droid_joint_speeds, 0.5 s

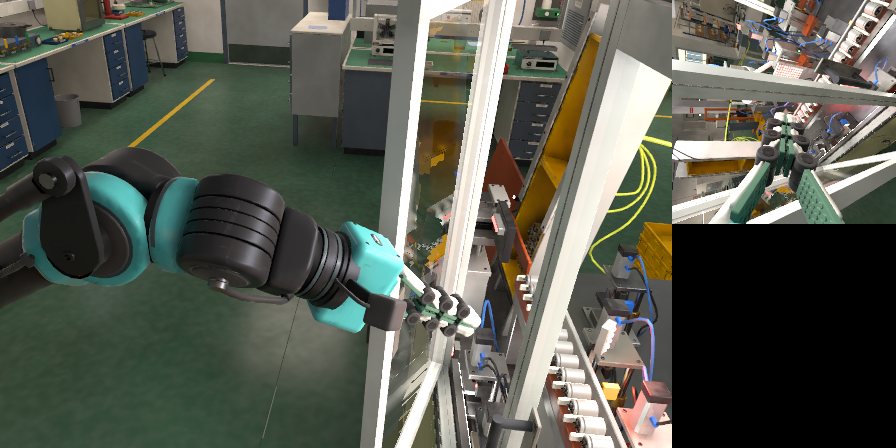R joints 96 -1 58 39 40 -137, 249 -674 1466, 32 -81 -50, -19 46 -87, 0. Camera -202 -581 1812, 87 7 -48, 10 -99 4

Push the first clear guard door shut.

[-0.18, -0.50, -0.11, -0.47, -0.22, 0.58, 1.00]
